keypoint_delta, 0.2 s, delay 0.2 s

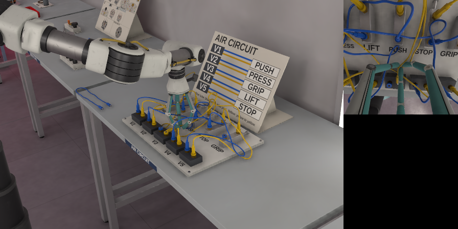R -28 859 1484, 0 100 0, 12 0 -99, 8, tips 0 -11 200, 10 6 199, -8 5 200. Base. Camera 902, -3 48 88, 100 7 0

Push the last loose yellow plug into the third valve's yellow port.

R500500500501500492499500508t500507500i494496500m507496499 B500500500
